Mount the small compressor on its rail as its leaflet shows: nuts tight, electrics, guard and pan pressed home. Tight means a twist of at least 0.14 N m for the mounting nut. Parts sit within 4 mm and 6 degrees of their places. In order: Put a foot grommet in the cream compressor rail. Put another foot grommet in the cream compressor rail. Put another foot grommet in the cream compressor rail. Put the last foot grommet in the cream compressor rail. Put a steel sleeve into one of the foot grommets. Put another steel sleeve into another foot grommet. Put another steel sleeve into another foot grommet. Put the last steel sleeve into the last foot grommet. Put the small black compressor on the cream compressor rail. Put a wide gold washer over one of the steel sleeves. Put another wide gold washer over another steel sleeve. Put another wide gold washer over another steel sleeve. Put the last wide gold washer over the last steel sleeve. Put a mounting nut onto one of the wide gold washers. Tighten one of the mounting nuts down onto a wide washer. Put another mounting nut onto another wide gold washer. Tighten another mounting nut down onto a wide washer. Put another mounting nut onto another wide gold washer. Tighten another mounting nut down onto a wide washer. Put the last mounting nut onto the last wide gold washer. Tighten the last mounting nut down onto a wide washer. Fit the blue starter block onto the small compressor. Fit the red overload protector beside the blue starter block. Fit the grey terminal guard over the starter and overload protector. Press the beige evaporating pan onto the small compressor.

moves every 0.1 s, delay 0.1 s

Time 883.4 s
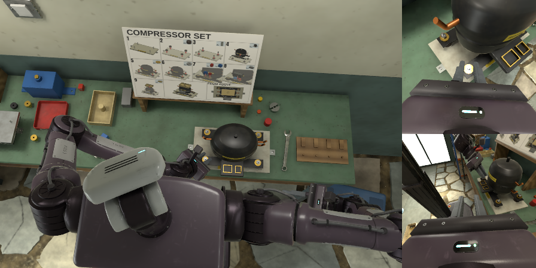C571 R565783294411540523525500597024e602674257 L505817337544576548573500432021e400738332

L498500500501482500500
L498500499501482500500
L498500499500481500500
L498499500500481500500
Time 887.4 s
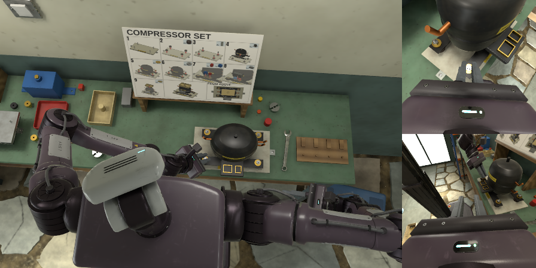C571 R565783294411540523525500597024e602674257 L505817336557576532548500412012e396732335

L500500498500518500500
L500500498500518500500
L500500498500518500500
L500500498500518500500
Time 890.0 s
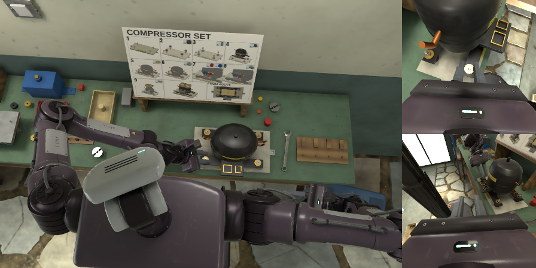C571 R565783294411540523525500597024e602674257 L505817336563576518528500404021e395727337

L499499500500482500500
L499499500500482499500
L498500500501481500500
L498500500501481500500
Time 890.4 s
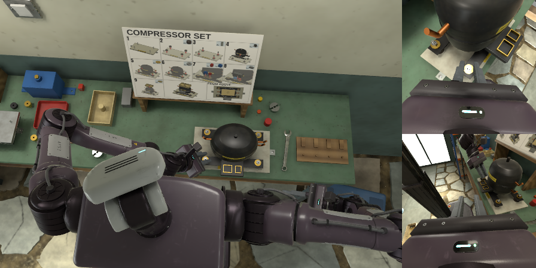C571 R565783294411540523525500597024e602674257 L505817336555576535554500416021e396734334

L499500500500482500500
L498500500500482500500
L498499500501481500500
L498500500501481500500
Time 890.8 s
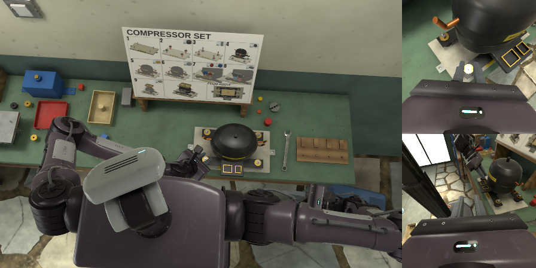C571 R565783294411540523525500597024e602674257 L505817337542576550576500435021e401740331

L498500500500482500500
L498499500500482500500
L498499500501481500500
L498499499501482500500
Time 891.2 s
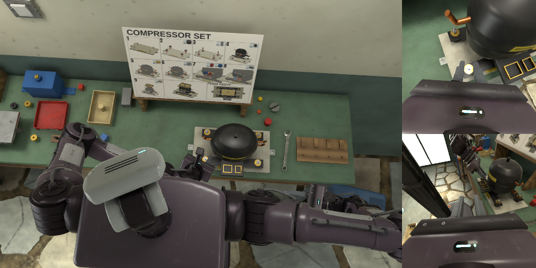C571 R565783294411540523525500597024e602674257 L504817337526576560591500460021e408745328

L498499499500482500500
L498499499500481500500
L498499499500481500500
L498499500500482500500
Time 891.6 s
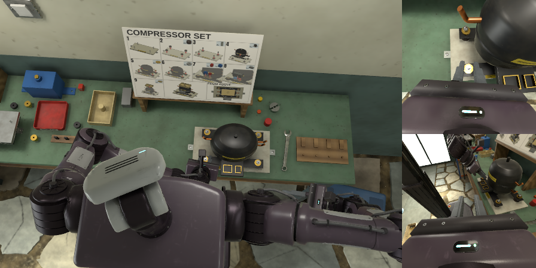C571 R565783294411540523525500597024e602674257 L504817337508576565599500487021e417749325

L498500499501482500500
L498500499501482500500
L498499499500484500500
L498499499500488500500
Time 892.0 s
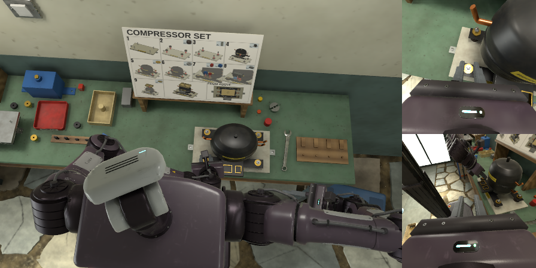C571 R565783294411540523525500597024e602674257 L503817337491576565599500514021e424752321

L498499499500493500500
L499499499500498500500
hold
L499500499500500500479
hold
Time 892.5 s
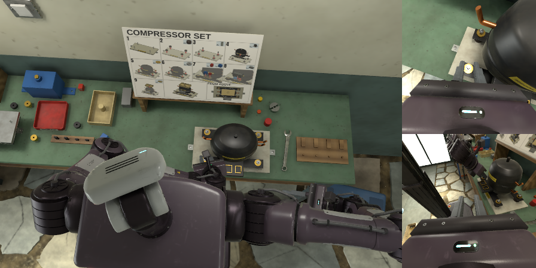C571 R565783294411540523525500597024e602674257 L503817337487576564598500520021e426753320

hold
hold
hold
hold
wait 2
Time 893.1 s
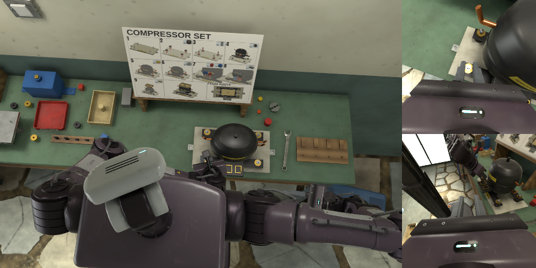C571 R565783294411540523525500597024e602674257 L503817337486576564598500521013e426753320

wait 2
L500499500500501500500
L500499500500506500500
L501499500500511500500
L501499500500515500500
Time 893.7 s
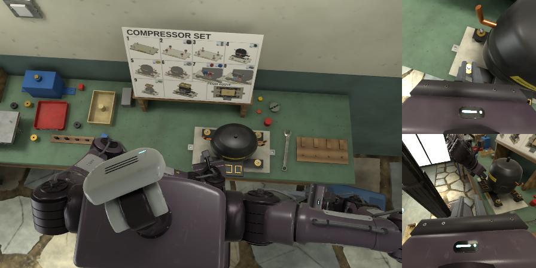C571 R565783294411540523525500597024e602674257 L503817337490576565599501514012e423752321

L501499500500517500500
L501499500500519499500
L501499500500519499500
L501499500500518500500
